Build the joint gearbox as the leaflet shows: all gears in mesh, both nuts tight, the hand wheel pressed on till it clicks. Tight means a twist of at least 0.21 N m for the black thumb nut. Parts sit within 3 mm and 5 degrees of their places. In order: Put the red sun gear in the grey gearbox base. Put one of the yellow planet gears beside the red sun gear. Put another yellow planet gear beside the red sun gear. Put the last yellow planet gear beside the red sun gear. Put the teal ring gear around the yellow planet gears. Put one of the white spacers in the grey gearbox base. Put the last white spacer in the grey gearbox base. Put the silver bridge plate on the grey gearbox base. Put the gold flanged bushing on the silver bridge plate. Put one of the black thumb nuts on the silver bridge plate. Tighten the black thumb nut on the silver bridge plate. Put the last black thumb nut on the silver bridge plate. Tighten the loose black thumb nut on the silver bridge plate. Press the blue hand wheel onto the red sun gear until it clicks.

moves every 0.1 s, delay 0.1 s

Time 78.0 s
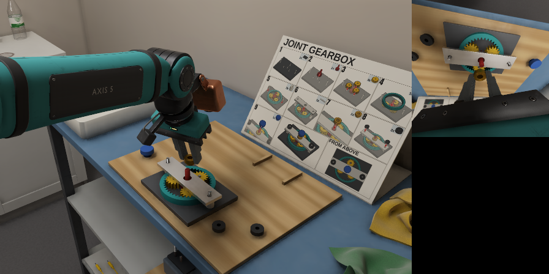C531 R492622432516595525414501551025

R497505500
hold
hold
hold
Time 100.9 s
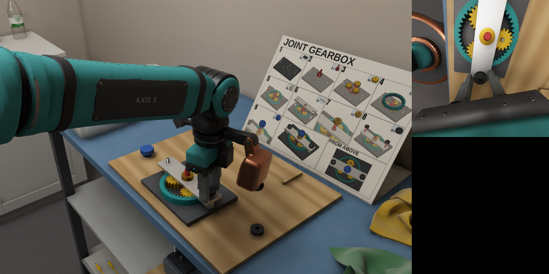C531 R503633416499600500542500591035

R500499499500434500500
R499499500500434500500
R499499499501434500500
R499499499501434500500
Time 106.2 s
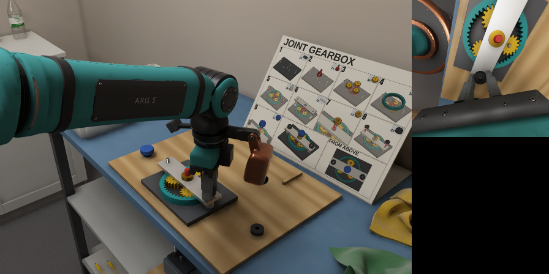C531 R503634415500600500541500591026

R499498500499566500500
R499498500499566500500
R499498500499566500500
R500498500500566500500
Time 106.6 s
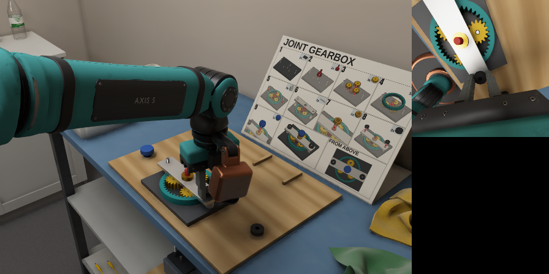C531 R503634415500600500595500532026

R500498500500566500500
R500498500500552500500
R500498500500530500500
hold
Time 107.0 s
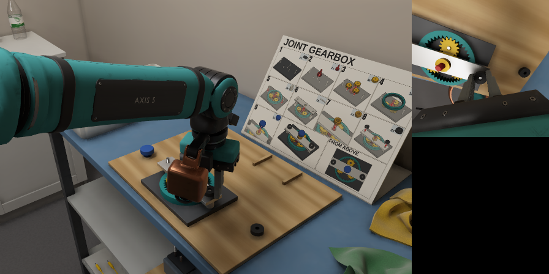C531 R503634415500600500592500461026

hold
R500498500500500500500
hold
R500498500500500500515
R500498500500500500510
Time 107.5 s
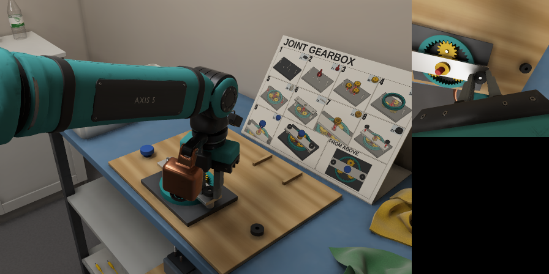C531 R503634415500600500590500456026

R499498500500499500500
R499499499500485500500
R499499499500463500500
R500499499500445500500
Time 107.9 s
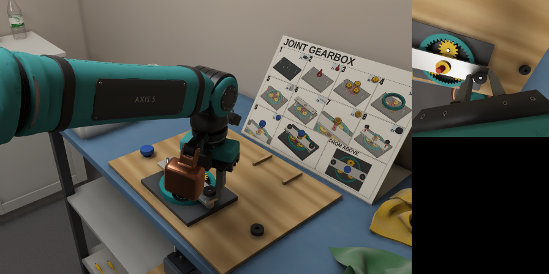C531 R503633416500600500594500465036

R500499500500436500500
R499499499500434500500
R499499499500434500500
R499499499500434500500
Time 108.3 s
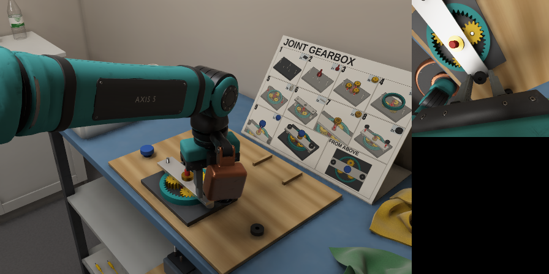C531 R503633416500600499591500540036

R500499500500434500500
R500499500500434500500
R499499499501434500500
R499499499501434501500
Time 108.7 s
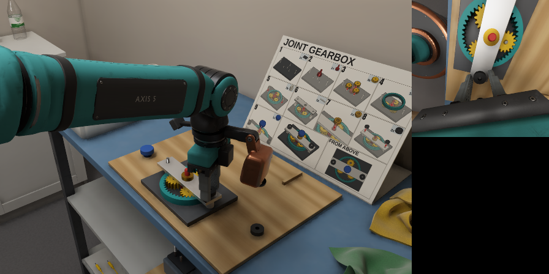C531 R503633416500600499533501594036

R499499499501434500500
R500499499500434500500
R500499499500434500500
R500499499500434500500
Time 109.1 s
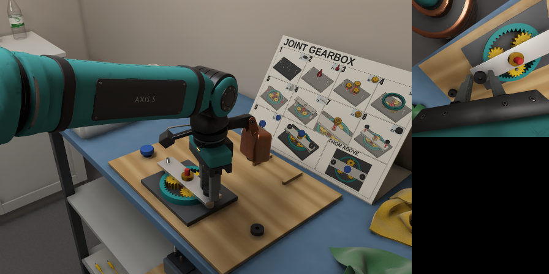C531 R503633416500600499453501588036

R499499499501434500500
R499499499501434501500
R499499499500434501500
R500499500500434500500
